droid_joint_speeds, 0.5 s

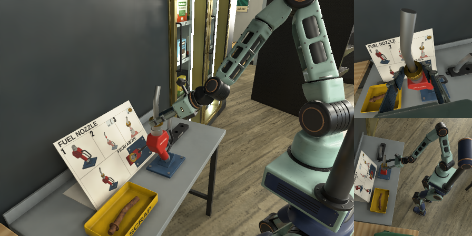R joints 19 26 55 136 32 -34 138, 518 267 285, 73 37 -58, 45 -89 1, 53. Torso joints 380. Camera -152 719 720, 68 -56 -47, -64 -77 0

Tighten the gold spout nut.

[-1.09, 0.35, -0.28, -0.66, 1.74, -1.29, -0.15, 0.71, 0.000]
